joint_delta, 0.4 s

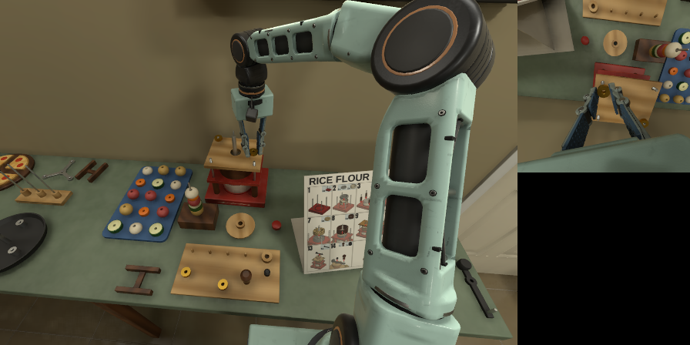R joints 11 39 50 84 -30 72 -158, 537 196 250, 0 0 -100, -35 94 0, 26. Torso joints 449. Base. Head 4 46. Camera 0 141 707, 69 5 -72, 7 -100 0

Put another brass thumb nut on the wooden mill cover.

R500511491525490468509489
